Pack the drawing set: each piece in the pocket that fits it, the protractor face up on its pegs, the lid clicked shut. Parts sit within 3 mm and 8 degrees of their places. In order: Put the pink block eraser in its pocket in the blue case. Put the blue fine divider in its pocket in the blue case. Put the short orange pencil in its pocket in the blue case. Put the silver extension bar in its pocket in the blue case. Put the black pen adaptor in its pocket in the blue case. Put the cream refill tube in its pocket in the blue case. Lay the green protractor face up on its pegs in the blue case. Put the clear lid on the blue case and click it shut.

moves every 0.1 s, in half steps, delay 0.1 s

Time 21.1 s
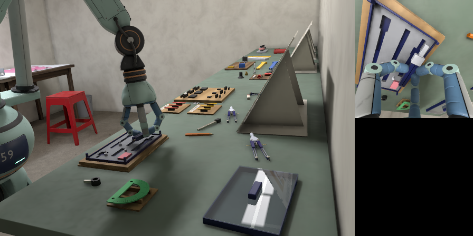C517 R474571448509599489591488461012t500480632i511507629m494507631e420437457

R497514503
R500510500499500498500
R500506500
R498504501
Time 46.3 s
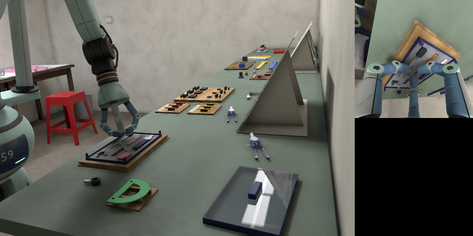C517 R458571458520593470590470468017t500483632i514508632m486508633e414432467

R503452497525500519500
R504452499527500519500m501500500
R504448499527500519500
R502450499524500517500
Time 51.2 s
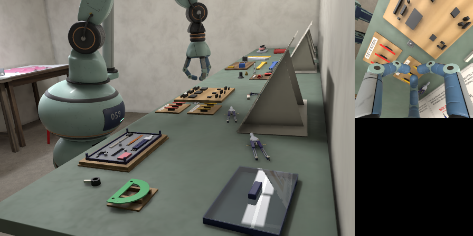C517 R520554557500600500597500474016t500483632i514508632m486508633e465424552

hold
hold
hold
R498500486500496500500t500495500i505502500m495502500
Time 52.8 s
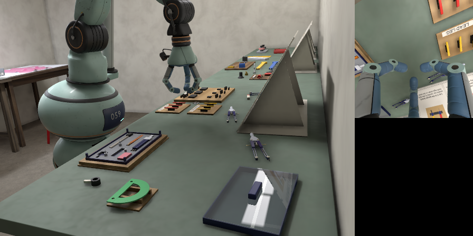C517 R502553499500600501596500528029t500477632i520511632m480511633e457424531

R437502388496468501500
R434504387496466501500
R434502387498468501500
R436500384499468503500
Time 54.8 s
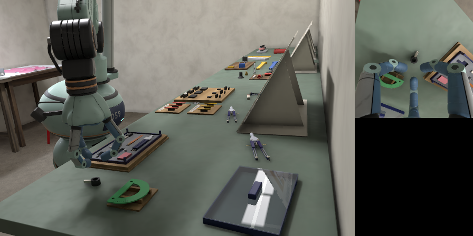C517 R451566402500600500532500595029t500477632i520511632m480511633e440461476

hold
R497520499500496500500
R496542499500492500500
R496552499500492500500
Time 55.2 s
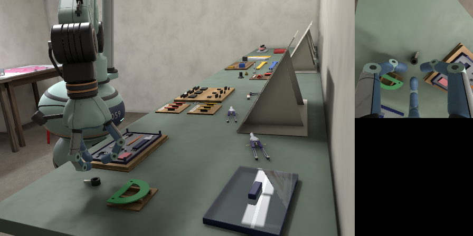C517 R451569402500600500530500595029t500477632i520511632m480511633e440462476

R499546498
R500534500
R500520500
R500508500
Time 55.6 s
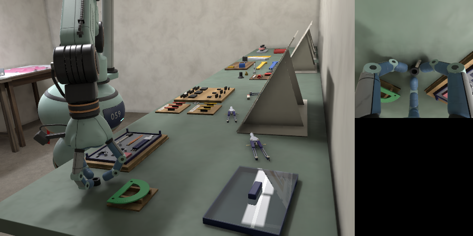C517 R451578401500600500528500596029t500477632i520511632m480511633e441467473

hold
hold
Rt500506500i496498500m504498500
hold
Ri496498500m504498500
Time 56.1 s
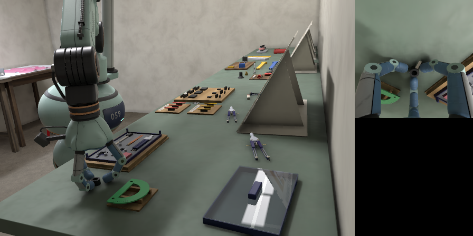C517 R451579401500600500528500596026t500480633i518510632m482511633e441468473

Rt500504500i496498500m504497500
Rt500503500i496498500m504497500
Rt500503500i496498500m504497500
Rt500500499i499499499m502499499
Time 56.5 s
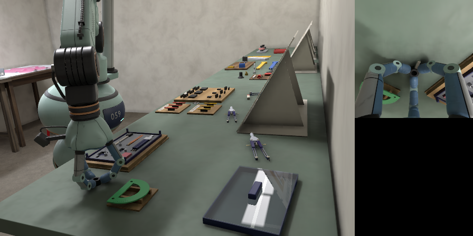C517 R451578401500600500528500596017t500484633i515509633m485508633e441468473

Rt500502498i496498497m504498497
Rt500504496i494496494m507497494
Ri493496495
Rm506497496
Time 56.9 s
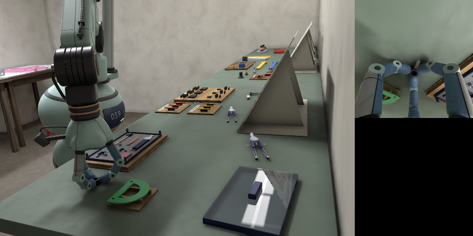C517 R451579401500600500528500596015t500485632i514508632m487508632e441468473

Rt500503498i494497497
hold
R500492500
R500480500
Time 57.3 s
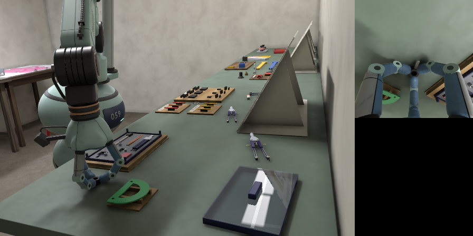C517 R451578401500600500528500596015t500485631i514507632m487508632e441468473

R501456502499506498500
R501430504499518498500
R501418510497538499500
R499424517497562499500
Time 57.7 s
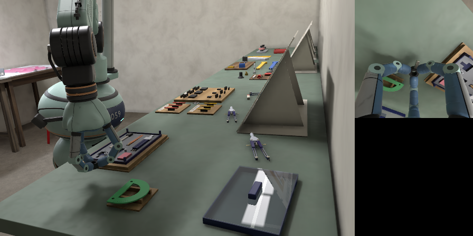C517 R451567402501600499537501593015t500484631i514507632m487508632e440462476

R498442520499580496500
R498466520501588496500
R496486520501592496500
R497496522498594494500
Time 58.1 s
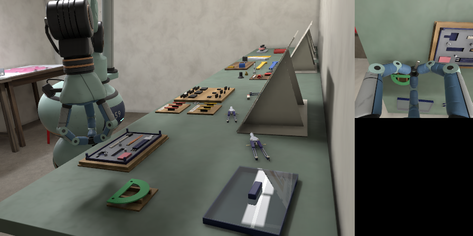C517 R451556406502600497583500555015t500484631i514507632m487508632e439451482

R497498524500592494500
R498500526502594493500m505496497
R499500523502594493500
R499500523501594491500
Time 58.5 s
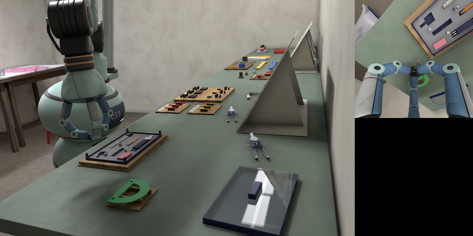C517 R450556411504600495599496488015t500484631i514507632m487507632e439446486

R499498523501592491500
R498500521501594491500
R498500521501594491500
R499500523503594489500
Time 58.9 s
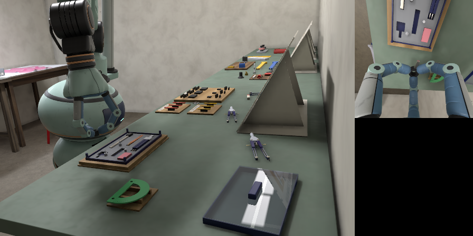C517 R450556416506599492568490427015t500484631i514507632m486507632e439442490

R499500523505594488500
R497502522505594488500
R498502521505592488500
R498498521504592486500
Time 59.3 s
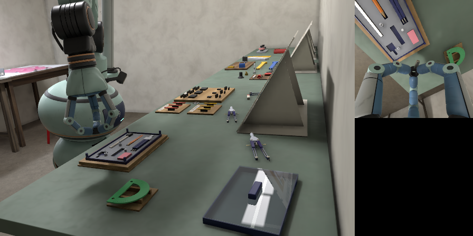C517 R449556421508599489503489401015t500484631i514507632m486507632e439438493

R498498521504592486500
R497498524506592486500
R497500524507592483500
R497500524507594483500
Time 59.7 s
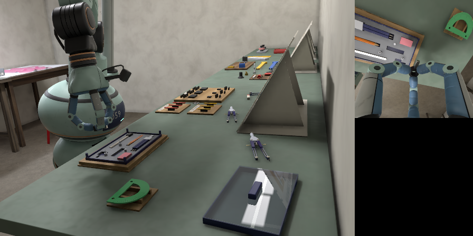C517 R449556426510599487438496421015t500484631i514507632m486507632e438435497

R497500524507594483500
R497500522507592483500
R497500522509590482500
R499502523509592482500
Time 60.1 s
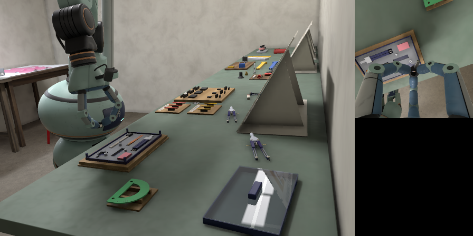C517 R449556431513598484403509479015t500484631i514507632m486507632e437432500

R501506523509588482500
R502514520509582482500
R501532516506564486500
R499552511505542490500
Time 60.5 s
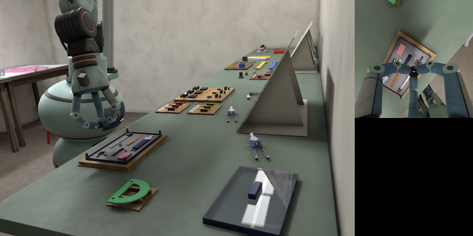C517 R449558435515597481411521541015t500484631i514507632m486507632e437430502

R497556505503524495500
R499544503
R500524500
R500510500500500500500
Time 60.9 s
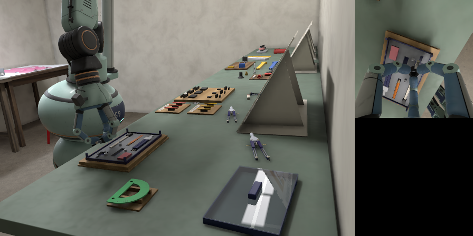C517 R449569437515597481420523555015t500484631i514507632m486507632e439435497

hold
hold
hold
R494514500498498501500
R490526501
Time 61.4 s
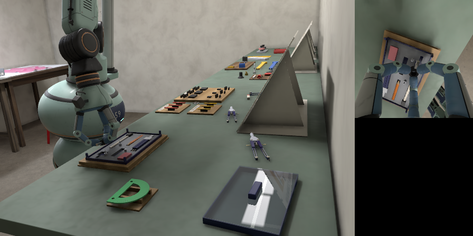C517 R449569436515597481420523555015t500484631i514507632m486507632e439436496

R492526502
R498518501
R500512500
R497508499
